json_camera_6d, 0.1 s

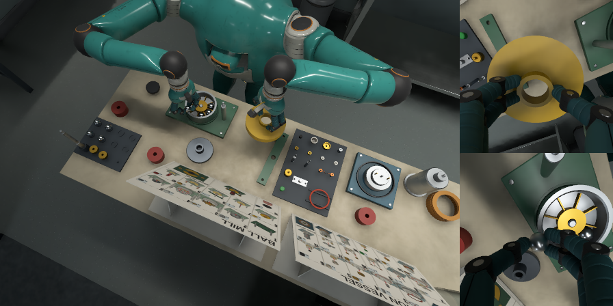R -153 -158 920, -1 34 94, 76 -61 23, 16, tips 0 -16 145, 12 18 146, -12 17 146. L 114 -108 819, 0 34 94, -60 -75 27, 36, tips 0 27 145, 12 -26 146, -12 -27 146. Base. Camera 917, 0 -34 -94
{"right": {"position": [-0.153, -0.158, 0.920], "rotation": [-0.646, -0.719, 0.256, 0.763, -0.605, 0.226], "gripper": 0.016, "thumb": [0.000, -0.016, 0.145], "index": [0.012, 0.018, 0.146], "middle": [-0.012, 0.017, 0.146]}, "left": {"position": [0.114, -0.108, 0.819], "rotation": [-0.799, 0.565, -0.207, -0.602, -0.750, 0.274], "gripper": 0.036, "thumb": [0.000, 0.027, 0.145], "index": [0.012, -0.026, 0.146], "middle": [-0.012, -0.027, 0.146]}, "base": [0.000, 0.000, 0.000]}

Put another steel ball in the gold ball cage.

{"right": {"position": [-0.124, -0.186, 0.931], "rotation": [-0.674, -0.696, 0.249, 0.739, -0.632, 0.232], "gripper": 0.002, "thumb": [0.000, -0.004, 0.140], "index": [0.012, 0.008, 0.143], "middle": [-0.012, 0.008, 0.143]}, "left": {"position": [0.114, -0.109, 0.818], "rotation": [-0.799, 0.565, -0.207, -0.602, -0.750, 0.274], "gripper": 0.022, "thumb": [0.000, 0.003, 0.136], "index": [0.012, -0.006, 0.139], "middle": [-0.012, -0.007, 0.139]}, "base": [0.000, 0.000, 0.000]}
